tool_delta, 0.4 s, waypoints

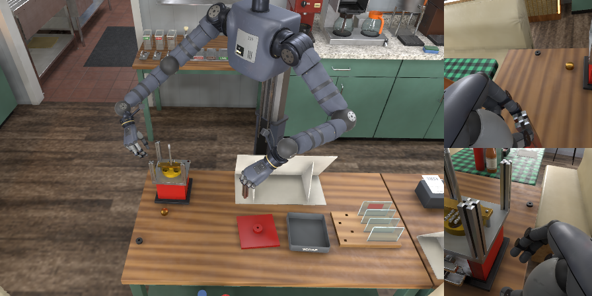R -344 1049 1198, 52 85 -6, -9 -2 -100, 41, tips 15 19 124, 24 75 125, 6 75 125, -10 40 66, -21 39 60. L 103 949 911, -19 94 29, 84 0 55, 5, tips 17 -31 124, 17 -57 126, 7 -45 63, -10 -43 56, -22 -42 51. Base. Camera 2000, 1 65 76, 100 -1 0

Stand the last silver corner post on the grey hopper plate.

R500499500500500500501t500500500i500501500m500501500r500500500l500500500 L646473544486501538495t502478493i503522490m500500500r500501500l500500500 B500500500
